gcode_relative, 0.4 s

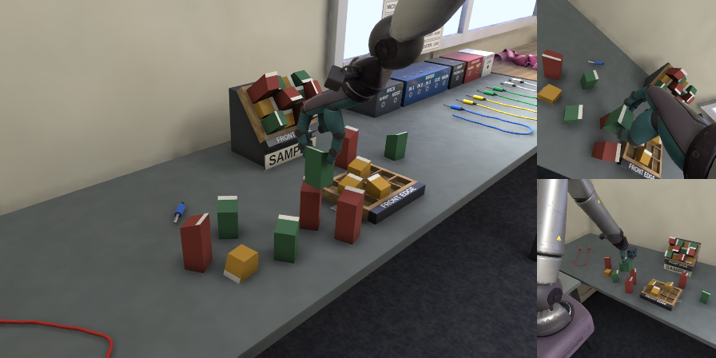R 567 60 178, 1 -1 -100, 100 4 1, 33, tips 15 22 124, 23 70 126, 6 70 125, -10 42 56, -21 41 51. Base. Camera 96 614 502, 65 -60 -46, -67 -74 0

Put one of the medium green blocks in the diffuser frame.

G91 G1 X31.8 Y-88.3 Z15.0 A-3.9 B-4.1 C-0.9 S18.1
